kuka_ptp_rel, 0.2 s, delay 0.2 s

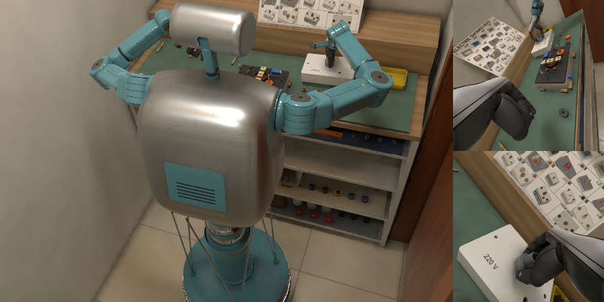R joints 81 41 -69 82 57 -62 30, 656 -241 901, 0 0 -100, 98 18 0, 29, tips 15 23 124, 22 68 126, 4 66 125. L joints 61 58 -39 116 76 -76 5, 497 234 964, 0 0 -100, -74 67 0, 0, tips 21 -44 80, 17 -48 125, 7 -43 75. Torso joints 251. Base. Camera -765 -413 1984, 60 29 -74, 32 -94 -10

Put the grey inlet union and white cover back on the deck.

R: PTP_REL {A1 1.72, A2 0.99, A3 1.07, A4 3.57, A5 0.85, A6 -3.63, A7 1.57}
R: GRIP(13.8)
L: PTP_REL {A1 0.00, A2 -0.01, A3 0.00, A4 -0.05, A5 0.01, A6 0.01, A7 -0.04}
